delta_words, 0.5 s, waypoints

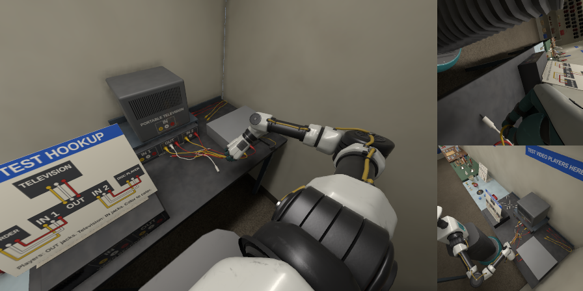R 58 560 443, -42 86 28, -55 0 -84, 0, tips 12 42 124, 17 50 125, 7 45 63, -10 43 56, -22 42 51. Base. Head -38 45. Camera 668, 1 73 69, 100 -1 0

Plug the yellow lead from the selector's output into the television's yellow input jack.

R left 5 down 12 away 34 ccw 2 tipright 1 open 1t505516494i502483493m500500500r500500500l500500500 B500500500
